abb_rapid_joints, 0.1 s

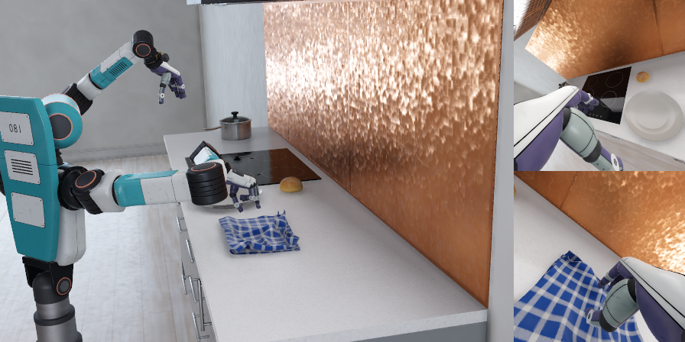R joints 128 78 -118 125 53 -97 98, 469 -423 994, 7 -12 -99, 57 -81 14, 22, tips 15 19 122, 15 76 123, 7 36 87, -8 31 78, -19 32 70. L joints 128 4 -70 61 77 -104 54, 560 -54 1314, 0 0 -100, -100 0 0, 93, tips 15 10 122, 21 -103 119, 4 -105 123, -13 -106 119, -28 -102 98. Torso joints 335. Camera -1073 -1523 1615, 80 55 -26, 56 -83 -5
T_ROB_R: MoveAbsJ [128.2,78.2,-118.4,125.2,52.7,-97.3,97.6], vmax, fine, tool0;
T_ROB_R: g_MoveTo 22.1;
T_ROB_R: Set_thumb [14.8,18.9,122.2];
T_ROB_R: Set_index [14.8,75.6,123.3];
T_ROB_R: Set_middle [6.7,36.4,86.8];
T_ROB_R: Set_ring [-8.4,30.9,77.7];
T_ROB_R: Set_little [-18.6,32.3,70.3];
T_ROB_L: MoveAbsJ [128.4,4.3,-70.5,60.8,76.5,-104.5,54.1], vmax, fine, tool0;
T_ROB_L: g_MoveTo 93.1;
T_ROB_L: Set_thumb [15.0,9.7,122.0];
T_ROB_L: Set_index [21.2,-103.4,119.1];
T_ROB_L: Set_middle [4.0,-104.9,122.9];
T_ROB_L: Set_ring [-12.5,-105.6,119.4];
T_ROB_L: Set_little [-28.4,-101.5,98.4];
Set_torso [334.9];

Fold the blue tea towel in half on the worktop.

T_ROB_R: MoveAbsJ [125.0,73.8,-117.0,114.9,55.1,-89.0,91.9], vmax, fine, tool0;
T_ROB_R: Set_thumb [14.7,19.0,122.2];
T_ROB_R: Set_index [14.7,75.8,123.4];
T_ROB_R: Set_middle [6.6,36.4,87.0];
T_ROB_R: Set_ring [-8.5,30.7,76.8];
T_ROB_R: Set_little [-17.8,32.8,70.6];
T_ROB_L: MoveAbsJ [128.4,4.3,-70.5,60.7,76.5,-104.5,54.0], vmax, fine, tool0;
